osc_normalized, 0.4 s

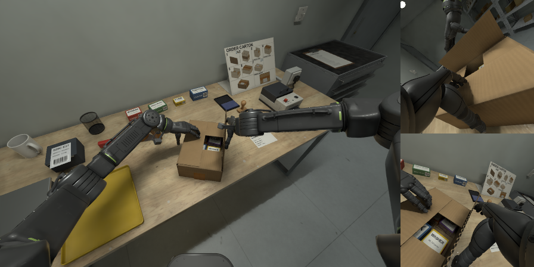R 554 -107 1045, 3 24 -97, 99 -13 0, 81, tips 13 -31 89, 15 111 89, 4 111 91, -11 111 88, -26 105 69. L 582 53 981, 7 -27 -96, -22 94 -27, 81, tips 13 10 103, 17 -88 104, 3 -90 105, -10 -90 102, -23 -88 86. Base. Head 0 49. Camera 131 -1 1537, 66 0 -75, 0 -100 0

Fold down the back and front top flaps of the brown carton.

[0.022, 0.205, -0.122, -0.091, 0.015, -0.006, -1.00, 0.000, 0.000, 0.000, 0.006, 0.001, -0.006, 0.000, 0.000, 0.000, 0.000, 0.000, 0.000, 0.000, 0.000, 0.000, -0.001, -0.003, 0.001, 0.000, 0.000, 0.000, -1.00, 0.000, 0.000, 0.000, 0.000, 0.000, 0.000, 0.000, 0.000, 0.000, 0.000, 0.000, 0.000, 0.000, 0.000, 0.000, 0.000, 0.000, 0.000, 0.000, 0.000]
